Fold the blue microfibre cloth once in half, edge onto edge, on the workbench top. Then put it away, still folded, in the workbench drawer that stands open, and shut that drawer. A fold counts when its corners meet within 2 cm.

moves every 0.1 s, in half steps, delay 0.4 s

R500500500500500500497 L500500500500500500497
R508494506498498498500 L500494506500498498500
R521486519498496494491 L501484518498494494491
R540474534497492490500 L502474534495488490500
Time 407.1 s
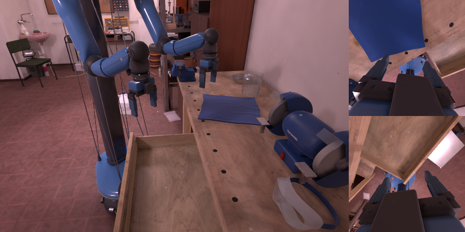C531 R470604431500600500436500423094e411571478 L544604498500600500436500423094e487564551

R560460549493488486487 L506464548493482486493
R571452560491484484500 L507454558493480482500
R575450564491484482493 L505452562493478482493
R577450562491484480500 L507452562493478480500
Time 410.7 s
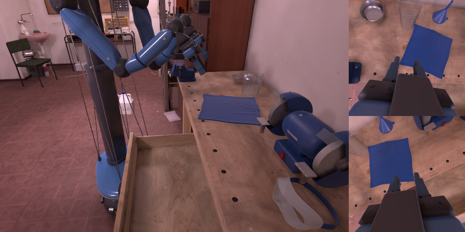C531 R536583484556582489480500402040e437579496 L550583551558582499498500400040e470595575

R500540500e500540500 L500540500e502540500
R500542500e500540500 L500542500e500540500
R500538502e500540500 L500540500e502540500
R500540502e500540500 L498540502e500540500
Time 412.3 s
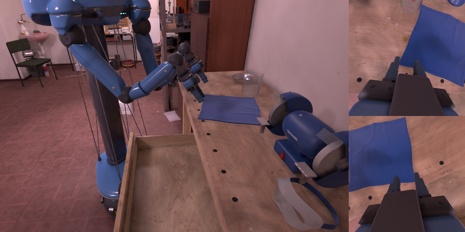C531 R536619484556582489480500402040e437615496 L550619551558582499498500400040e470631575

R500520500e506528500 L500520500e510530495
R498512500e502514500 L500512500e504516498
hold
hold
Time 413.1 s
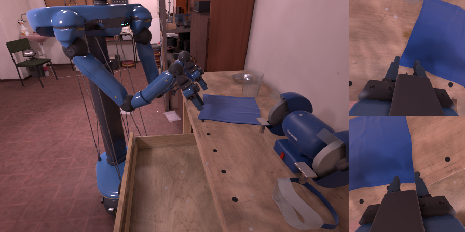C531 R536630484556582489480500402040e438628496 L550630551558582499498500400040e471644574

R506530498 L504532498
R506536498 L506538498
R504536496 L506536498500502500500
R502532498500498500500 L502530498
R502524500 L500522498
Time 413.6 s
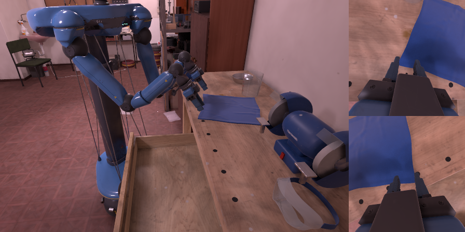C531 R537631484556582489480500402040e438628496 L550631551558582499498500400040e470644574

R500520500 L500520500
R500516500 L500518500
R500510500
R498506500
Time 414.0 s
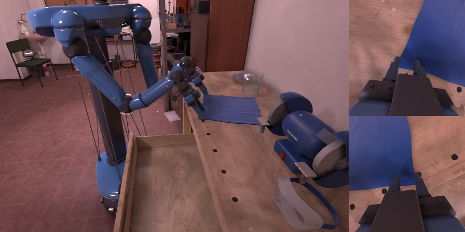C531 R538639483556582489481500402040e435630496 L551639551557582498497500400040e465645577

L500506500500500502500
R500506500500500502490 L500506500500500502490
hold
hold
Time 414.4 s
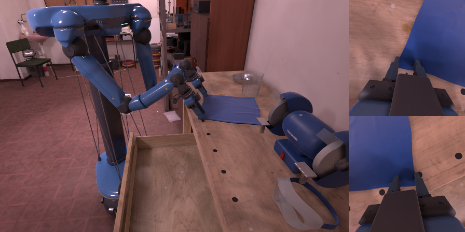C531 R538642483557582489481500402040e434631496 L551642550558582498497500400040e463646578

hold
hold
hold
R500506498500500502490 L500506502502500502490
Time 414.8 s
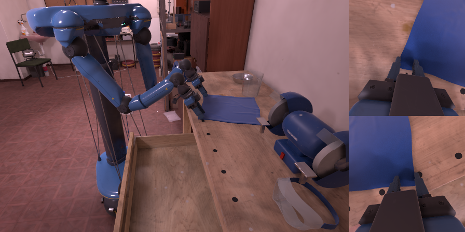C531 R538642483557582489481500402037e434631496 L551642550558582498497500400031e463646578

hold
R500506496498502502497 L502506502
hold
hold
R500506496500500502490 L502506502500498500490
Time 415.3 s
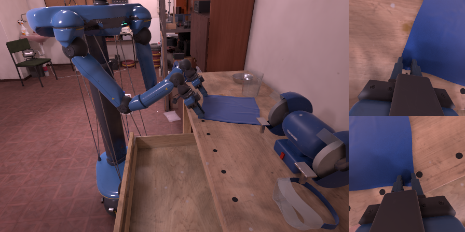C531 R538642484557582490481501402022e434631496 L551642550558582498497500400022e463646578

L502506502500498500490
L502506502502500502497
hold
hold
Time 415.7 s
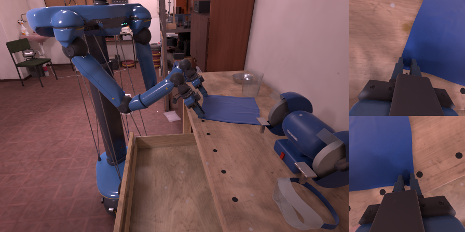C531 R538642484556582489480500402020e434630496 L551642550557582498497500400022e463646578

hold
R498506498498500500495 L502506504502500500494
R500506498498500500495 L502506504502500500494
R500506496500500502495
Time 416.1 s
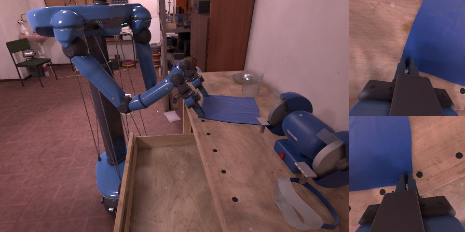C531 R538642484556582489481500402010e434630496 L551642550557582498497499400013e463646578

L502506504
R498506494498502502500 L502506504502498502500
L502506504502498502490
hold
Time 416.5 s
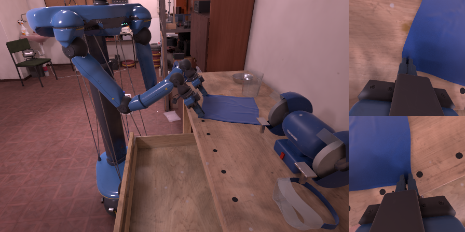C531 R538642484557581489481500402010e434631496 L551642550558582497496499400005e463646578

R500506494498500502490
hold
hold
hold
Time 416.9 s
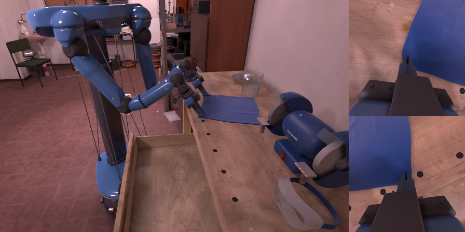C531 R538642484557582489481501402004e434631496 L551642550557582497497499400005e463646578

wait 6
R497488486498502500500 L498488498502496496500
R497466476498500498500 L495466488503492490500
R496436462496498494500 L491436474503488480500
R492414452497498490500 L486414463505486474500
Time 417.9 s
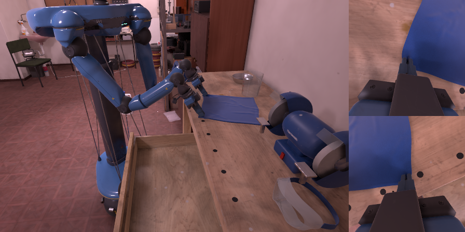C531 R538642484557582490481501402003e434631496 L551642550557582497497499400005e463646578

R491402447497498488500 L482400459506484470500
R491398445497498490500 L482396459504482470500
R493398446497498490500 L484398459504482470500
R493398446497498488500 L484398461504482470500
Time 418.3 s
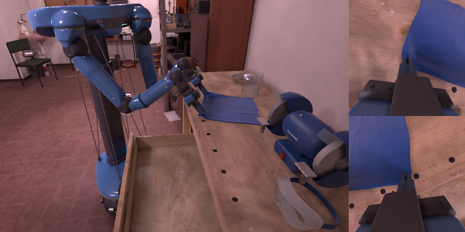C531 R538635480559580490482500402003e435630494 L550635546563577501501500400004e464645576

R491398445495496488500 L482396459503486472500
R491396445495496486500 L482396459503492474500
R491396445497498484500 L482396459503498476500
R491396445497498482500 L482396457503502480500
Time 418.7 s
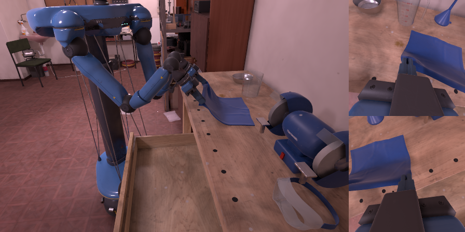C531 R536613470566575491485501401003e441624488 L546613536578562510512501401004e470643564

R491396445495498482500 L482396457505504482500
R491396445495498482500 L482398457505504480500
R491398447497498482500 L484400459503506480500
R491402449497498484500 L484404461503506482500
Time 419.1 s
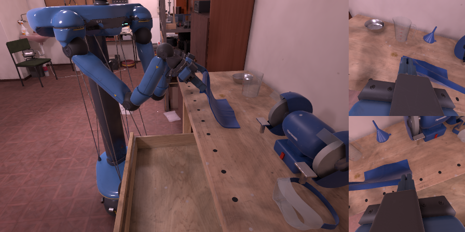C531 R534591460574567492488501401003e447617479 L542591526588546514517499401004e473636547

R492422458497498486500 L485424471503504486500
R494446470497500490500 L491448482501502490500
R497472484 L496472494500500494500
R498490492 L500488504
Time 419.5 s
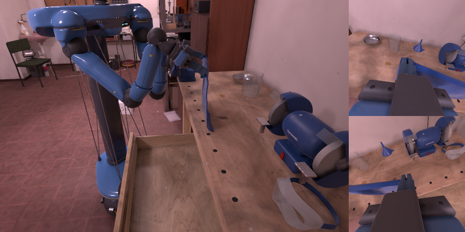C531 R533569449582556493491501400003e451607469 L538569516594534510511500401004e474626530

hold
hold
hold
hold
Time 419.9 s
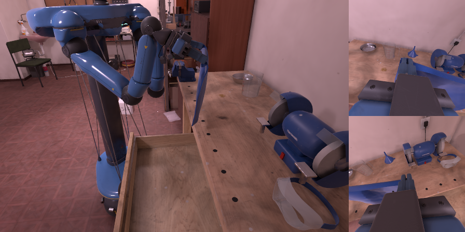C531 R532557443586550494493501400003e452600463 L536557510596527507508500400004e474619522

L500500506
hold
hold
R510510495498502502500 L514512505502500504500
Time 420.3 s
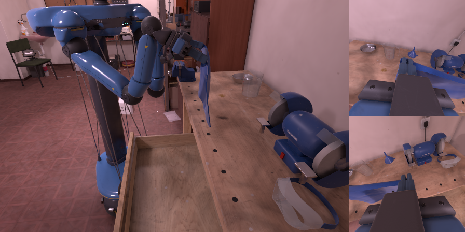C531 R532557444586550494493501400003e452600463 L536557510596526507508500400004e474619522

R524524493498502506500 L528526503502502508500
R543542490500500508500 L546540502499506512500
R557552489499502510500 L558552501499510516500
R563558491499502512500 L564560501501510518500
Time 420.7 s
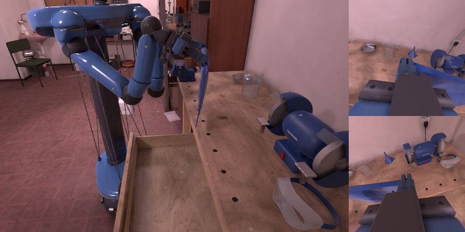C531 R532557443586550494493501400003e452600463 L536557510596526507508500400004e474619522

R563558491499502512500 L564560501501510520500
R561558491497502512500 L562560499501512520500
R559560489497502512500 L560560499501512518500
R557562489500502508500 L560562501501508518500
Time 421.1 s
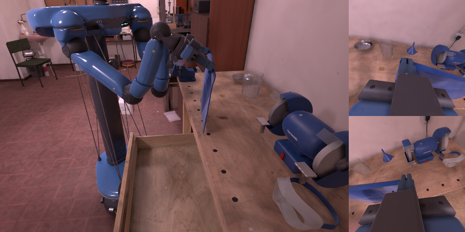C531 R541566443583555495493501400003e453600465 L545565509594535502502500400004e480622528

R555560491498502504500 L560562501501504520500
R555560491 L558564501501500520500
R553562491 L556564501501500518500
R553564491 L556566501503500518500
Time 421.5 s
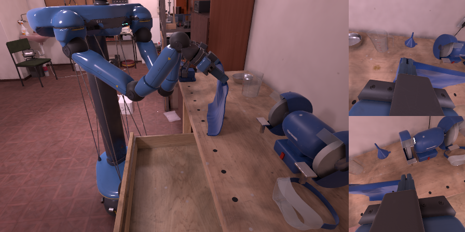C531 R554579442577563495493501400003e456598468 L559579508588547494493500400004e488624536

R553564491 L556566501503500518500
R547564490 L550566501503498518500
R534566492498500502500 L538568502503498518500
R498562494500500508500 L500564504501500518500
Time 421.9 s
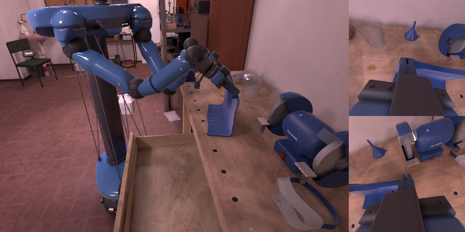C531 R567593441576565495493501400003e458596470 L572593507580560493491499400004e494625542

R460556498499502514500 L462558508501500516500
R442554497499502516500 L445554509503500514500
R442552497499502518500 L443550509503500512500
R446552497499500520500 L447550509501498512500
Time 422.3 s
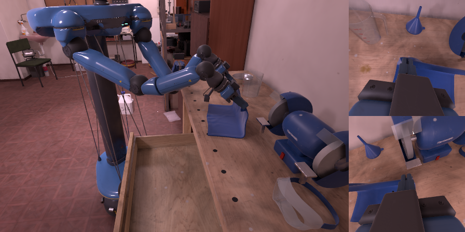C531 R577608440576565495493500400003e461591471 L582608506571570494492500400004e498624545

R452550498499500520500 L451552510501498512500
R458544498499500518500 L460544508503500510500
R466532496499502514500 L468532508504500506500
R480516495500502508500 L482518507502498504500
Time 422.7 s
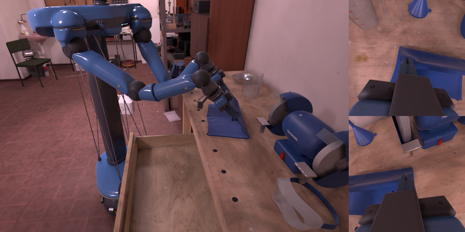C531 R567620441568573495492501400003e456600472 L572620507563577494491499400004e492630549

R492504496
R498498494498500502500
R498498494 L500498504502500500500
hold
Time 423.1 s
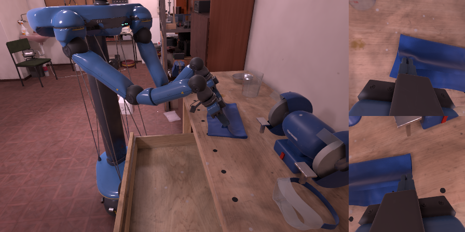C531 R559629441558581496492501400003e453605472 L564629508558582494491499400004e485634552

hold
R486506501498502500500 L493508512502502500500
R474514507498506500500 L487516517502504500500
R463522512498508500500 L481522521502506500500
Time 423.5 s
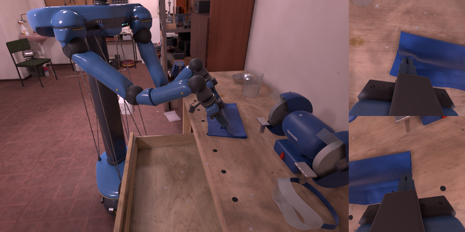C531 R558630441557582496492501400003e453605472 L563630508557582494491499400004e485634552

R459524514498508500500 L479524521502506500500
R461526512498508500500 L481524521502506500500
R468524508498508500500 L483524517502506500500
R478522503 L487524513
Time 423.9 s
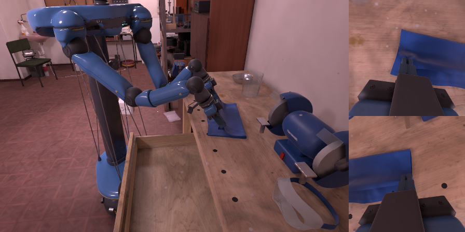C531 R555632443557582495491501400003e451609473 L561632509557582493489499401004e483636554

R486520499498502502515 L491522510502500500514
R492512496498500502506 L496514508502500500505
R496504492498500500512 L500504508502500500511
R497500484 L501500514
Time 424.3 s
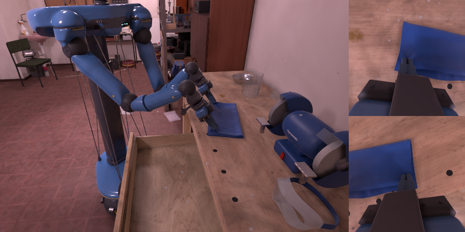C531 R547637446557582492485501401003e444618477 L557637512556582490484499401004e478639560

R497500480498502500510 L501500518
R497498480 L503500520
R497498478 L503500522500500500503
R497500478 L503500522
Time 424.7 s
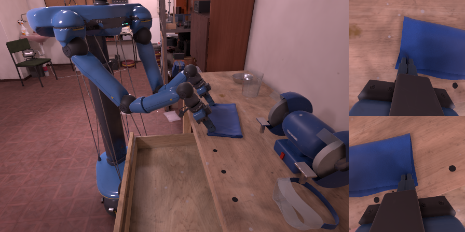C531 R546640446557582492485501401007e442620478 L556640513556582490484499401015e476641562

R497498480500500502510 L503496520500500500509
R496482492 L502480508
R500466506500500500519 L500466494502500500519
R505462520 L497460478
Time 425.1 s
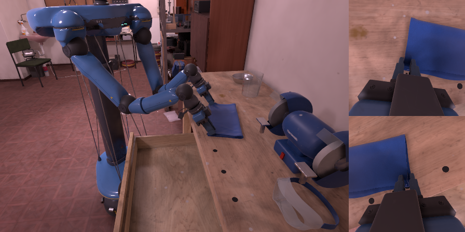C531 R545640442557582491484500401017e442620476 L556641518556582490484499401019e475641564

R505466528 L495468472
R503480520 L497482480
R502494508
hold
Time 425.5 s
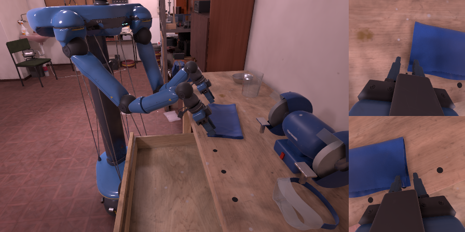C531 R545637440556582491484500401041e443618475 L557637519556582491484500401042e477641563

hold
R500510504 L497510490
R502520506500498500500 L495520480500498500500
R504526506 L495524478
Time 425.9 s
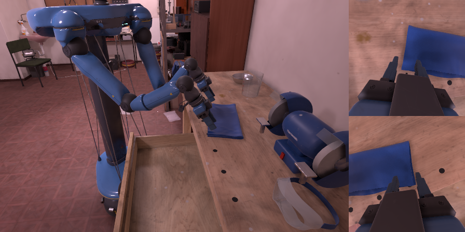C531 R545632444557582491484500401047e445617476 L556632515556582491484500401047e479639559

R504524506 L497526480
R502522504 L499524486
R502520502 L498520494
R500520502 L498516498
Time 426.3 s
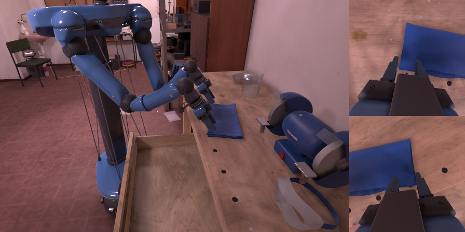C531 R546635445557582492485500401047e444618477 L556635513556582492485500401047e479639559

R498516500498500500489 L498516500498500500490
R498510500 L500510500
R500506502500500500490 L500508498500500500490
L500508496
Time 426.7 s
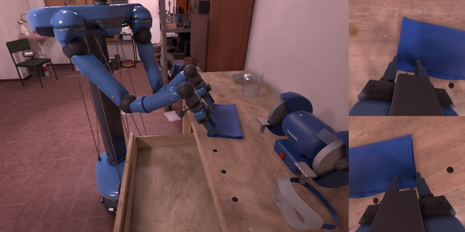C531 R546640446557582492485500401047e443619477 L555640510556582492485500401047e477640559

R502506502
R500506500500500502490 L500508498502500502490
R500506500500500502490 L500508498502500502490
R502506500500500502490 L502508498500500502490
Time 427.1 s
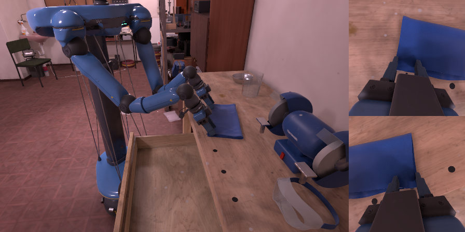C531 R546641446557581491485500401039e442620478 L555641510557582491485500401045e476640560

R502506502 L500506498500500502490
L502508500502500502490
R500506496498500502490 L502508500502500502491
R498506496498500502490 L502508502502500502494
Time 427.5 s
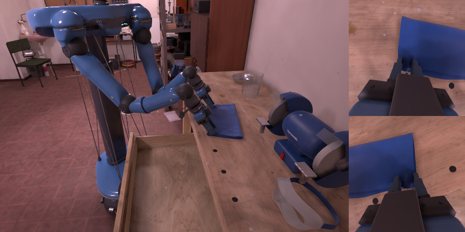C531 R546641446557582492485500401037e442620478 L555641509557582491485500401022e476640560

R500506496498500502490 L502508502502498500494
L502508502502498500494
R500506496500500502491 L502508504
R500506496500500500491 L502508504502500502500
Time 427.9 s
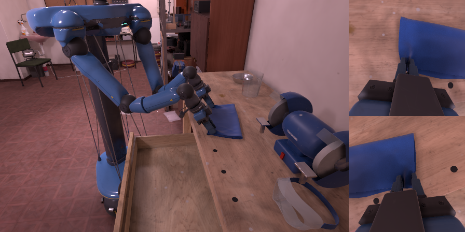C531 R546641447557582492486500401028e443620478 L555641509557582491485499401011e476640560

R500506496498500500491
R500506496498502502500
R500506496498502502493
R498506494498500502494
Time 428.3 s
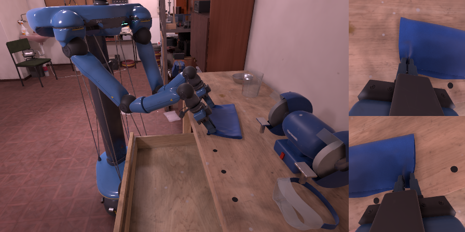C531 R546641447557582493486501401019e443620478 L555641509557582491485499401008e476640560

hold
hold
R499488490 L500490502502498496500
R497468488 L496468498500498492500
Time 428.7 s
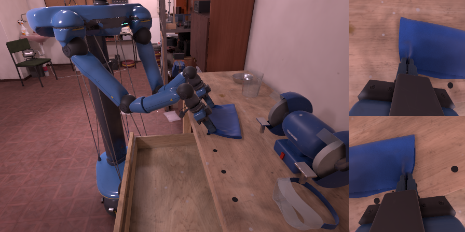C531 R546641448557582492486500401008e443620478 L555641509557582490485499401008e476640560

R495438484498500500500 L494440494499498484500
R493416482498498500500 L490416493499496478500
R491402480 L488404491499496476500
R491402480498498502500 L488402491499496476500
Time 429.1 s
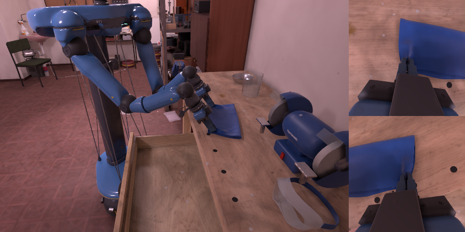C531 R546639447557582492486500401008e443620478 L555639508558581490485499401008e476640559

R491404480 L488402491499496474500
R489406475500498500500 L487404487497496474500
R484410463500496500500 L479408477497494472500
R477418449 L468416462497496472500
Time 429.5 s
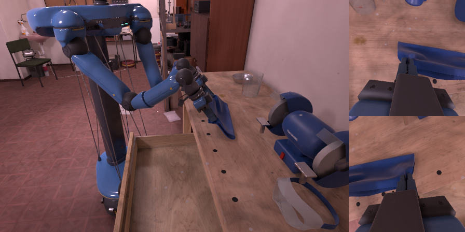C531 R545622444557582493488500401008e447615475 L552621505570570490486499401008e476639555

R469438434498498502500 L455436446499500484500
R462460422498500504500 L443458431502504496500
R458480414498500506500 L440480423502506502500
R459492410 L438494421502506504500
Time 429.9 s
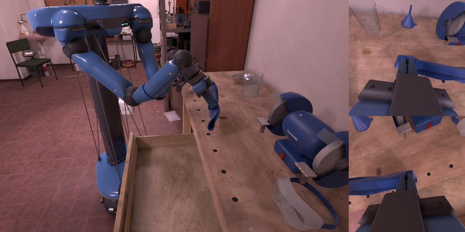C531 R543602439557582495490501400008e452605469 L548602500583555490488499401008e476635546

R459498410500500504500 L436500419502506504500
R457500408500500504500 L436500419502506504500
R455500408498500504500 L436502419502506504500
R457500410498500504500 L436502419502506504500
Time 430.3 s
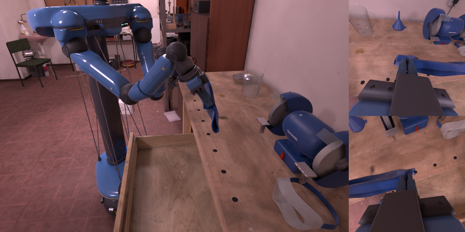C531 R535595423555584495491500400007e452598459 L536594484584553486484499401008e471630535

R458498412498500504500 L436502421502506504500
R460500416498500504500 L442500427502506504500
R467500432 L455500444502506502500
R478498455498500502500 L470500462500504502500
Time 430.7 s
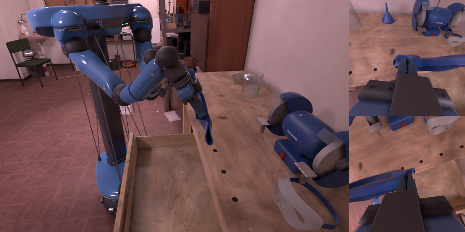C531 R526596404552585496492501400007e447594449 L522595466582555482479500402008e465625527

R489496475 L485500483
R497496488 L494498500
hold
hold
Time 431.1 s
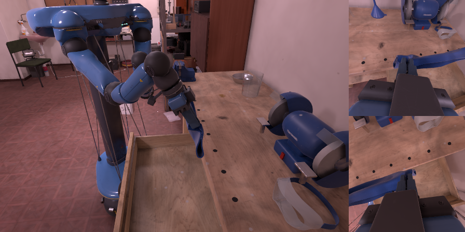C531 R518597389550587497492501400008e442589440 L511595451580557479475500403008e459620519

hold
hold
hold
hold
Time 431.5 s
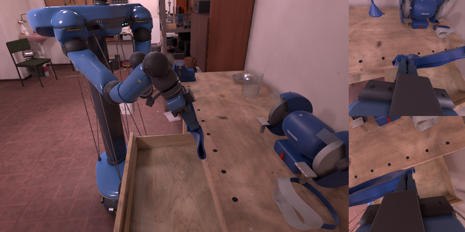C531 R518597388549587497493501400008e442587439 L510595449579557478474499403008e458619518

hold
hold
R498514494 L500516506504498504500
R498534494498502502500 L502538506504494508500
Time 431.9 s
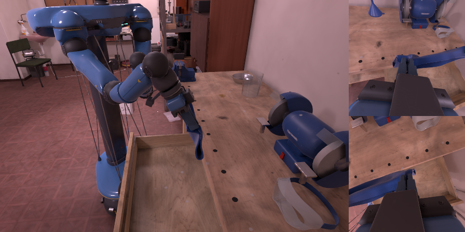C531 R518597388549587497493501400008e442587439 L510595449579557478474499403008e458619518

R498558494498502504500 L502562504505492514500
R498576494498500504500 L502578506505490518500
R498584494498500504500 L502586506505488520500
R498584494498500504500 L502588506505488522500
